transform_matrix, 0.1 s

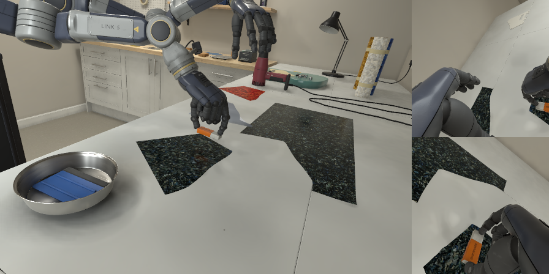R 660 157 52, 2 8 -100, 100 0 2, 33, tips 15 14 124, 15 79 125, 6 45 63, -10 42 57, -22 41 51. L 690 259 231, 18 -18 -97, -69 68 -26, 96, tips 15 12 123, 21 -106 124, 4 -106 125, -13 -107 122, -28 -104 102. Camera 897 -363 282, -39 83 -41, 88 46 9
right matrix: 0.002 1.000 0.016 0.660 0.996 -0.004 0.085 0.157 0.085 0.015 -0.996 0.052; gripper: 0.033; thumb: 0.015 0.014 0.124; index: 0.015 0.079 0.125; middle: 0.006 0.045 0.063; ring: -0.010 0.042 0.057; little: -0.022 0.041 0.051
left matrix: -0.704 -0.686 0.184 0.690 -0.710 0.680 -0.183 0.259 0.000 -0.260 -0.966 0.231; gripper: 0.096; thumb: 0.015 0.012 0.123; index: 0.021 -0.106 0.124; middle: 0.004 -0.106 0.125; ring: -0.013 -0.107 0.122; little: -0.028 -0.104 0.102

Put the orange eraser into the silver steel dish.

right matrix: -0.024 1.000 0.020 0.655 0.996 0.022 0.088 0.145 0.088 0.022 -0.996 0.072; gripper: 0.018; thumb: 0.015 0.025 0.123; index: 0.016 0.067 0.124; ring: -0.011 0.042 0.057; little: -0.021 0.041 0.051
left matrix: -0.704 -0.686 0.184 0.690 -0.710 0.680 -0.183 0.259 0.001 -0.260 -0.966 0.231
